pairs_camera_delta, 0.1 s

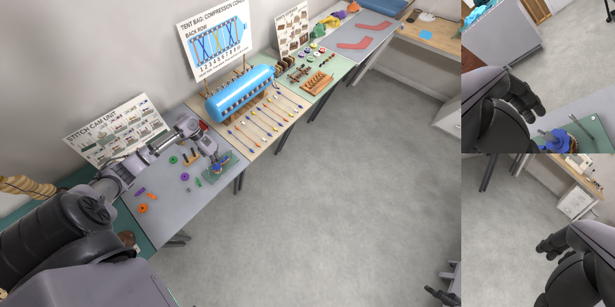R 509 413 445, 0 47 88, 71 -62 33, 96, tips 15 -12 123, 26 105 124, 5 106 125, -16 106 122, -40 102 103. L -108 22 847, -1 48 88, -83 -49 27, 42, tips 15 -19 125, 23 -76 125, 5 -76 126, -11 -40 66, -27 -38 60. Base. Head 45 62. Camera 916, 0 -47 -88

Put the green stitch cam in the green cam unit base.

R: position x=+0 y=+0 z=+0 rotation rx=+0.0 ry=+0.1 rz=+0.0 | L: position x=-22 y=+11 z=-5 rotation rx=+0.5 ry=-2.0 rz=-3.8 grip=+4 thumb thumb_x=+0 thumb_y=+3 thumb_z=+0 index index_x=+0 index_y=-3 index_z=+0 middle middle_x=+0 middle_y=-2 middle_z=+0 ring ring_x=+0 ring_y=+0 ring_z=-1 little little_x=+0 little_y=+0 little_z=+0 | base forward=+0 left=+0 turn_left=+0.0 | head pan=+0.1 tilt=-0.2
